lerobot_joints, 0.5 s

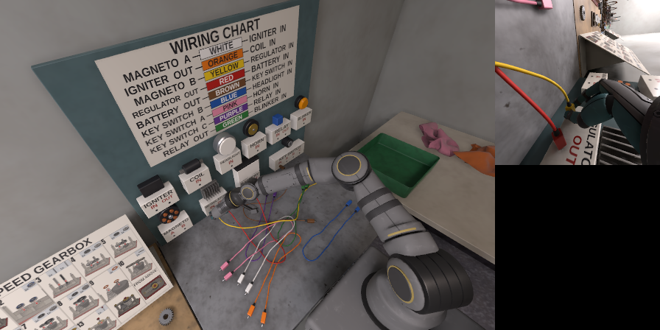R joints 31 76 58 82 -41 11 -86, 632 164 74, 64 -1 -77, 1 100 0, 1, tips 18 29 104, 16 48 105, 6 38 53. Torso joints 595. Base. Camera 124 338 800, 60 -41 -69, -63 -77 -8
{"j1.pos": 30.7, "j2.pos": 76.0, "j3.pos": 58.3, "j4.pos": 82.4, "j5.pos": -40.8, "j6.pos": 11.3, "j7.pos": -86.1, "grip.pos": 2, "thumb_x.pos": 17.5, "thumb_y.pos": 28.9, "thumb_z.pos": 103.9, "index_x.pos": 16.0, "index_y.pos": 48.1, "index_z.pos": 104.8, "middle_x.pos": 5.6, "middle_y.pos": 37.6, "middle_z.pos": 52.8, "t1.pos": 595.0, "forward.pos": 0.0, "left.pos": 0.0, "turn_left.pos": 0.0}

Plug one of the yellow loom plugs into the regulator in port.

{"j1.pos": 30.4, "j2.pos": 77.0, "j3.pos": 58.7, "j4.pos": 80.7, "j5.pos": -41.0, "j6.pos": 11.7, "j7.pos": -86.9, "grip.pos": 0, "thumb_x.pos": 14.5, "thumb_y.pos": 52.9, "thumb_z.pos": 92.9, "index_x.pos": 17.3, "index_y.pos": 26.9, "index_z.pos": 94.6, "middle_x.pos": 5.6, "middle_y.pos": 37.6, "middle_z.pos": 52.7, "t1.pos": 594.9, "forward.pos": 0.3, "left.pos": 0.0, "turn_left.pos": 0.0}
